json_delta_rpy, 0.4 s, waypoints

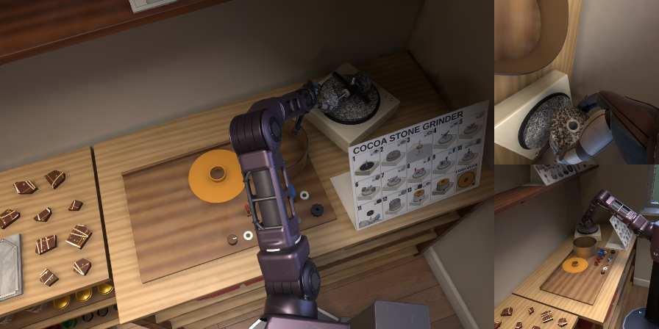R 5 -724 216, -78 -29 -56, 53 -79 -32, 62, tips 14 1 105, 20 75 105, 6 75 105, -9 36 47, -18 35 42. Base. Camera 87 -1 1156, 11 -46 -88, -99 -11 -7

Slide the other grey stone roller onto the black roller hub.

{"arm": {"position": {"x": -2.6, "y": -33.2, "z": -29.5}, "rotation": {"roll": -6.0, "pitch": 0.6, "yaw": 11.5}, "grip": 0.58, "thumb": {"thumb_x": 0.0, "thumb_y": 25.1, "thumb_z": -1.1}, "index": {"index_x": -1.0, "index_y": -12.4, "index_z": 0.3}, "middle": {"middle_x": -0.4, "middle_y": -13.5, "middle_z": -2.0}, "ring": {"ring_x": -0.2, "ring_y": 0.2, "ring_z": -0.3}, "little": {"little_x": 0.3, "little_y": 0.0, "little_z": 0.0}}, "base": {"forward": 0.2, "left": -0.1, "turn_left": 0.0}}
